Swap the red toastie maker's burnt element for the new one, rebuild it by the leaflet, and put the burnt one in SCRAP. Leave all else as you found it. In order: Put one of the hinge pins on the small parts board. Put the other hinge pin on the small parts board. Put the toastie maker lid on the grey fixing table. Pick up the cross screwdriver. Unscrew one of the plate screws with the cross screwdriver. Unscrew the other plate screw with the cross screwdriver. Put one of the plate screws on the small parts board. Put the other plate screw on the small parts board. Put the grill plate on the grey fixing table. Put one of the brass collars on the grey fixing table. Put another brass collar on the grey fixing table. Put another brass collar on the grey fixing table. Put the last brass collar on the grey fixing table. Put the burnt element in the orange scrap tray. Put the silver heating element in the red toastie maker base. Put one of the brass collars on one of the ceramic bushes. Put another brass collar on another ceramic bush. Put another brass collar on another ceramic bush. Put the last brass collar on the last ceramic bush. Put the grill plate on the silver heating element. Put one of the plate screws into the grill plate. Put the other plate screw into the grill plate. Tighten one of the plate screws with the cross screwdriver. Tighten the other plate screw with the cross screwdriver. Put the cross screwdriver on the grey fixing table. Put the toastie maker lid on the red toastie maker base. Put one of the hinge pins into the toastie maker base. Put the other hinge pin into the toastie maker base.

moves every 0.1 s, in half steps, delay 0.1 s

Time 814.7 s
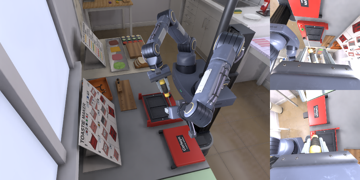C544 R534655410539588472408536486029e539593499 L538651376485571569402500479056e587580398

R495498507500532486500 L493484537
R497498508500534486500 L493486539
R499498508500532488500 L493490539
R499500510498532488500 L491492539
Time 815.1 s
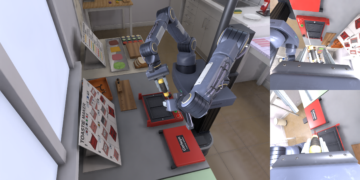C544 R533655411540584463411545508029e539591504 L536649384485571569402500479056e591578400

R497500510498532486500 L490496541
R497498508500534486500 L492498541
R499500510500534486500 L494498540
R497502508500532486500 L495498536
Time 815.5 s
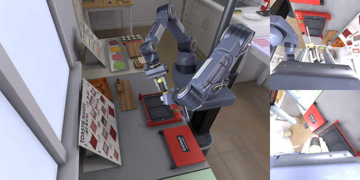C544 R532655412538580454420553527029e539588510 L534648391485571569402500479056e595576402

R495502507500532486500 L493498533
R497502506500532486500 L493500533
R497502506500532486500 L494498529
R495502507500532486500 L496498530
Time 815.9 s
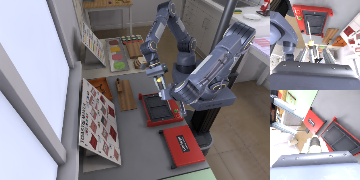C544 R532657412534577445434561544029e541586513 L532648398485571569402500479056e597576404

R497502510500534488500 L496498526
R499502510500534488500 L497500524
R495502507500532486500 L497500522
R493502507500532486500 L497500520
